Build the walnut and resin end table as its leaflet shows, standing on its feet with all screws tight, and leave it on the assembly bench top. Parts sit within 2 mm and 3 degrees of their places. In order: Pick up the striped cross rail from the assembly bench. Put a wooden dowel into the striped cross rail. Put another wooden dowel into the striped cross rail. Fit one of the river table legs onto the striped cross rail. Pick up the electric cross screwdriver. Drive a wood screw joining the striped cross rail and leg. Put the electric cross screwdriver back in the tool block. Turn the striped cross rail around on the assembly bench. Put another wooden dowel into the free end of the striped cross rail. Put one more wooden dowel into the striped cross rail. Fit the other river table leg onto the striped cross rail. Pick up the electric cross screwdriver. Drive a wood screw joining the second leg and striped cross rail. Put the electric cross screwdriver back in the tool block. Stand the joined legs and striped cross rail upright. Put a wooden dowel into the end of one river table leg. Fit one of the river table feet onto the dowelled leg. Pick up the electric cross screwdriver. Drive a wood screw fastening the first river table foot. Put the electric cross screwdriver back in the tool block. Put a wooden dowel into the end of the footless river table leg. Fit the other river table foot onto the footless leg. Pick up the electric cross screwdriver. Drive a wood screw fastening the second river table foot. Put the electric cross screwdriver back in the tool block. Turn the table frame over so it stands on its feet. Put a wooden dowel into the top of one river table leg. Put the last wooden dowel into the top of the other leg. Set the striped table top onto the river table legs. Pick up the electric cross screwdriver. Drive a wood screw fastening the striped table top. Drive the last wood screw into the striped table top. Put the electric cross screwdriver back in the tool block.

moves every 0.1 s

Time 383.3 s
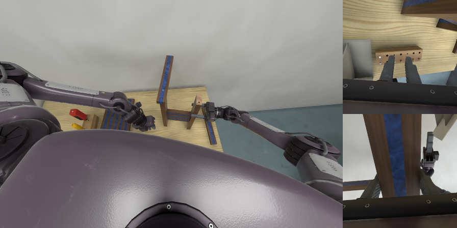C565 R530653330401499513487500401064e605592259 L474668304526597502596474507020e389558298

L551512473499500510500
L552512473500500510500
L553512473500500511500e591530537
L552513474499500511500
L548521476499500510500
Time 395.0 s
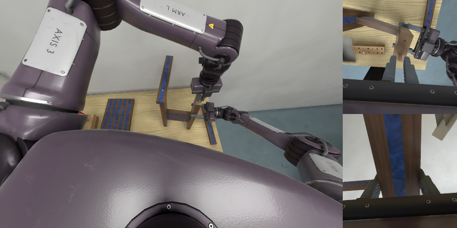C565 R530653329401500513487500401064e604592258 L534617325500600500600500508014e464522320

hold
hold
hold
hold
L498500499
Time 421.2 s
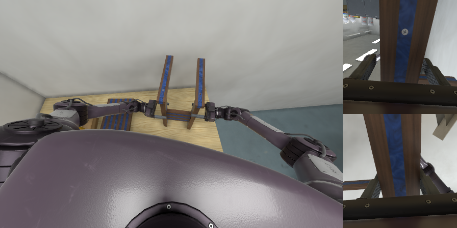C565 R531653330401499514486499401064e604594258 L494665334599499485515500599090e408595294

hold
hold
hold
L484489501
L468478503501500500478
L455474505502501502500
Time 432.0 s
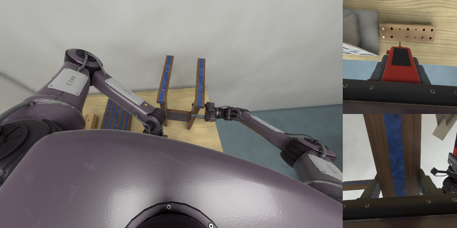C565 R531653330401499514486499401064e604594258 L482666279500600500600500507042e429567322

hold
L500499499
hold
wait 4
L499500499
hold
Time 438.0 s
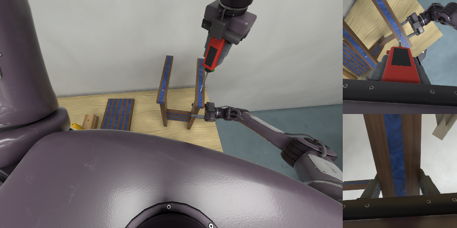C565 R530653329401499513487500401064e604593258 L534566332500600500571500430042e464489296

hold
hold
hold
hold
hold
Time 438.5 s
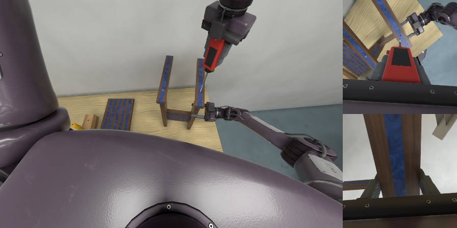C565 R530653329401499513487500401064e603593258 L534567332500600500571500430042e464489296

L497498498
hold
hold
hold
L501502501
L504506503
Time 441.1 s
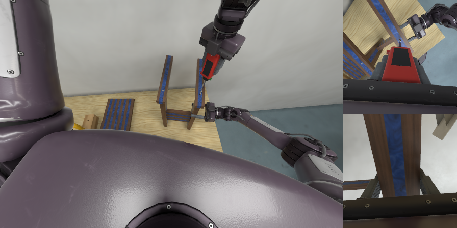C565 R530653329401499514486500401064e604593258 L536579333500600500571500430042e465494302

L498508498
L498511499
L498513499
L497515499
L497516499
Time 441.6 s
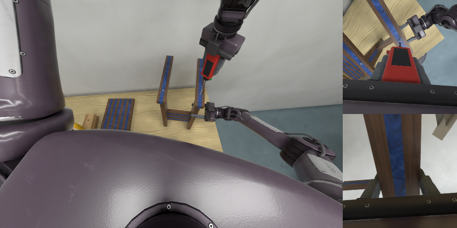C565 R531653330401499514486500401064e603594259 L536579334501600501572500430042e465495303

hold
L498517499
hold
hold
hold
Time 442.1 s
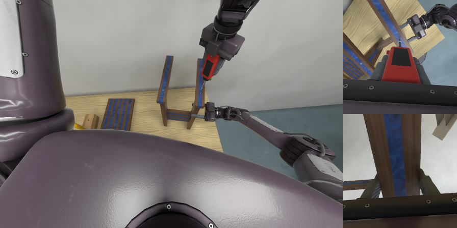C565 R531653330401499514486500401064e603594260 L536579334500600500572500430042e466495304

hold
L498516500
hold
L498516499
hold
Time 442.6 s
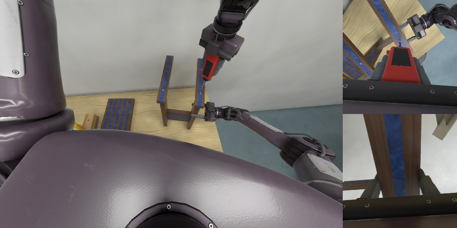C565 R531653330401499514486500401064e604594259 L536580334500600500572500431042e466495304

L498516499
hold
L498516499
L498516499
L498516499
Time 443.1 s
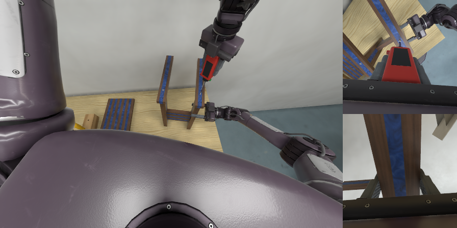C565 R531653330401499514486500401064e604594259 L536580334500600500572500431042e466495304

hold
L498516499
L498516499
L498516499
L498517499
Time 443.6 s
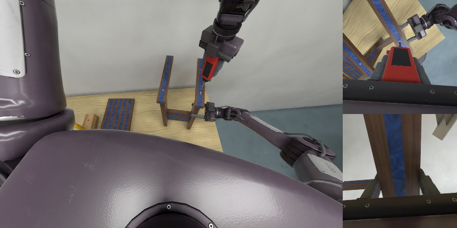C565 R531653330401499514486500401064e604594259 L536581334500600500572500431042e466496304

hold
hold
hold
L498516500
L498516499
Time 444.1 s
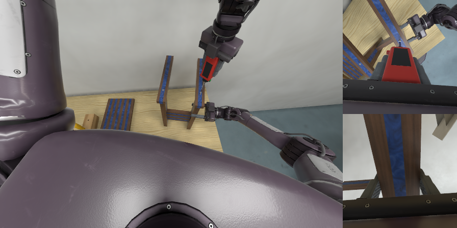C565 R531653330401499514486500401064e604594259 L536581334500600500572500431042e466496304

L498517499
hold
hold
hold
L498516499
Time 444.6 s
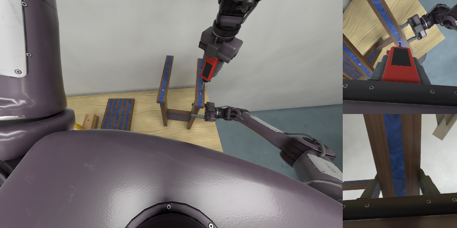C565 R531653330401499514486500401064e604594259 L536582334500600500572500431042e466496305

L498516499
L498516499
L498516499
L498517499
hold
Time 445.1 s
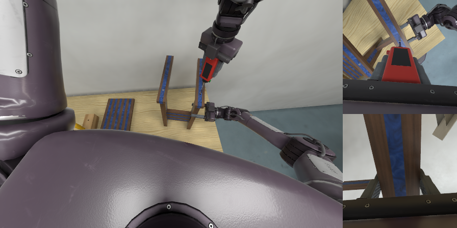C565 R531653330401499514486500401064e604594259 L536582334500600500573500431042e466496305

hold
hold
hold
hold
hold
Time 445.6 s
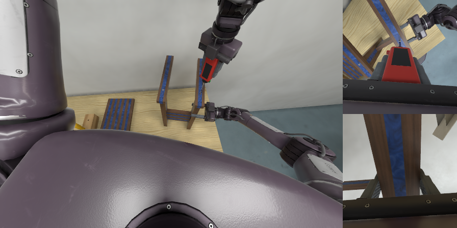C565 R531653330401499514486500401064e604594259 L536583334500600500573500431042e466496305

L498515499
L498516499
hold
L498516499
L498516499
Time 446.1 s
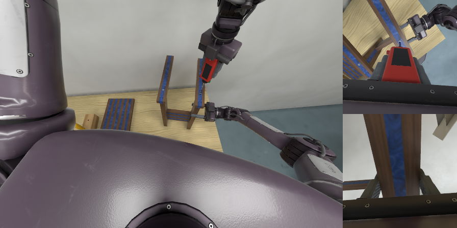C565 R531653330401499514486500401064e604594259 L536583334500600500573500431042e466497305

L498516499
L498517499
hold
hold
hold
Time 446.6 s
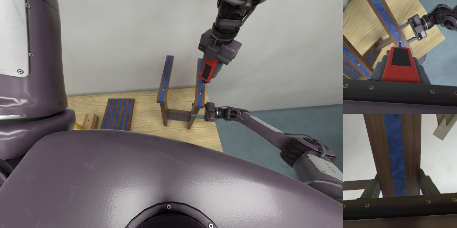C565 R531653330401499514486500401064e604594259 L536583334500600500573500431042e466497305

hold
L498517499
hold
hold
hold
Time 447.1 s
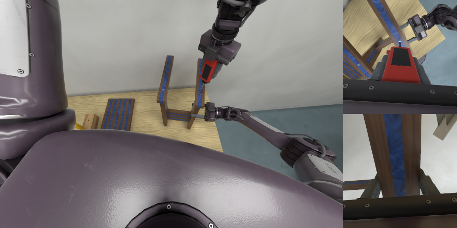C565 R531653330401499514486500401064e604594259 L536584334500600500573500431042e466497305

hold
L498517499
hold
hold
hold
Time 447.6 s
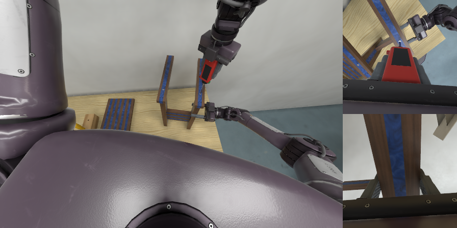C565 R531653330401499514486500401064e604594259 L536584334500600500573500432042e466497306

hold
L498517499
hold
hold
hold
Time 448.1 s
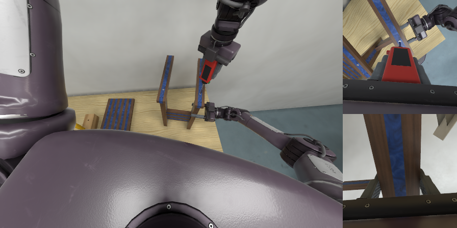C565 R531653331401499515485500401064e604594259 L536584334500600500573500432042e466497306

hold
L498517499
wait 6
L498498499
L498478499
L498453499
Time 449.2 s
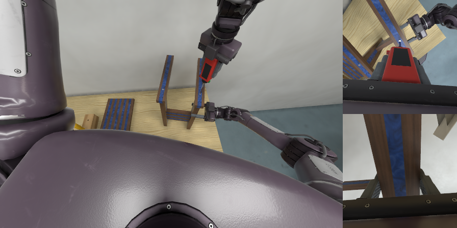C565 R530652330401499514486499401064e604593257 L535581333500600500571500430042e465495303

L496439496
L490438494500499499500
L482445493500499496500
L470462493500497491500e453486493
L459480493500495486500e425497507
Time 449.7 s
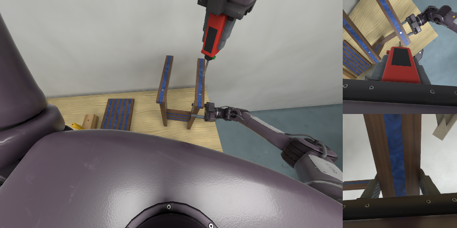C565 R530653330401499514486500401064e603593258 L528552332506600500573496431042e453484292

L451489492500495483500e412511511
L447492490499495482500e410523504
L446498491499495483500
L446506496500495484500
L447513503500495485500
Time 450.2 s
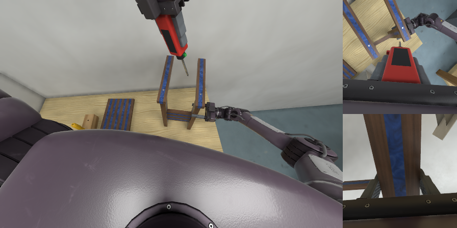C565 R531653329401499514486499401064e604593258 L501551328538592503574471439042e405499292

L449520508499496486500
L451526512499495490500
L452530514498494495500
L454533515496494498500
L456535517496494500500
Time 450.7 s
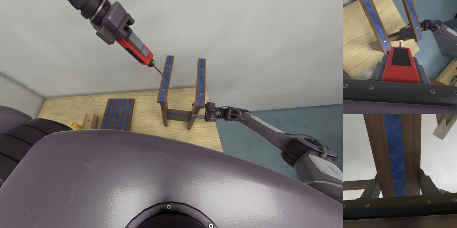C565 R531653330401499514486499401064e604593258 L474566335553585504573457447042e382526284

L457536519496494500500
L457537519496494500500
L458539520497494500500
L460540521497494501500
L461540521497494501500
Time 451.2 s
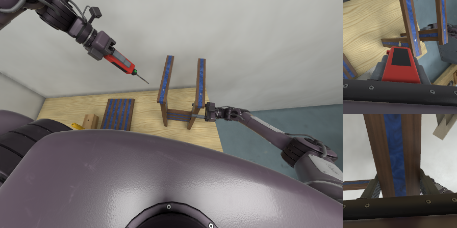C565 R531653330401499514486499401064e604593258 L451588347553585504578453459042e378540280

L462539522498495500500
L461539521498495500500
L460539520497494500500
L458539518497494500500e504502512
L457538516497494501500e507503515
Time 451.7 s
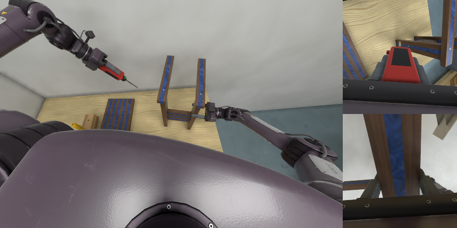C565 R531653330401499514486499401064e604593258 L429611358553585504581450470042e378543281

L456537513497494501500e507502516
L456534511497494500500e509502518
L453533507497493502500e509504518
L449532504497493505500
L447530497497494508500
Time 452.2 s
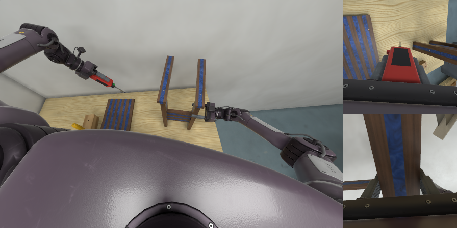C565 R531653329401499514486499401064e604594258 L403632364550587504586452484042e382546289

L445526492498495511500
L444520485498495513500
L444514476498494514500
L445509470498494513500
L446504466498494513500
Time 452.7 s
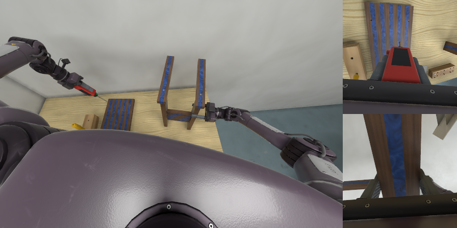C565 R531653329401499514486499401064e604594257 L372643354528596504596472495042e380548286

L448502465497494513500
L449501465497495513500
L451506466497495513500
L454515467497495512500
L465527474498496509500
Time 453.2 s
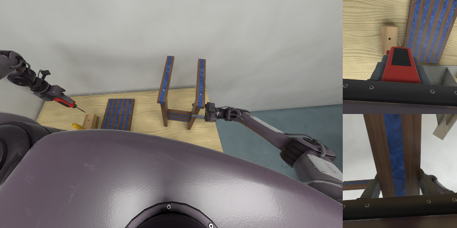C565 R531653330401499514486499401064e604594258 L344648337504600500600496506042e376549277

L482538486500498505500e505510511
L496537495
L501527498
L502515500
L502508498
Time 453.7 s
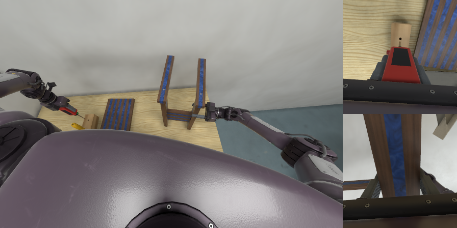C565 R531653330401499514486499401064e605593257 L339665333500600500600500508042e379553282

L501503497500500500500
L501500498
hold
hold
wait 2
L502497499
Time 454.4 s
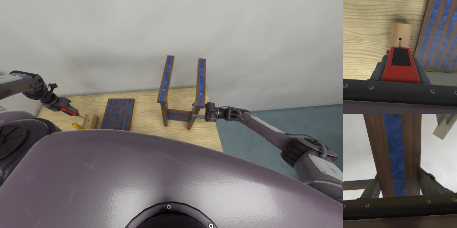C565 R531653330401499514486499401064e604593258 L339666333500600500600500508042e379553283

L503497499
hold
hold
L500495498
L500493498
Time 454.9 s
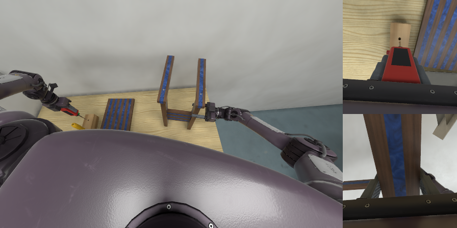C565 R531653330401499514486499401064e604593258 L339665333500600500600500508042e379553282

hold
hold
hold
L500501501
L500505502
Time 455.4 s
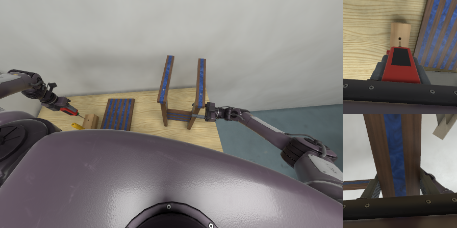C565 R531653330401499514486499401064e604593258 L339665333500600500600500508042e379553283

L501507501
L500506499
L500506498
L501506498
L501505498
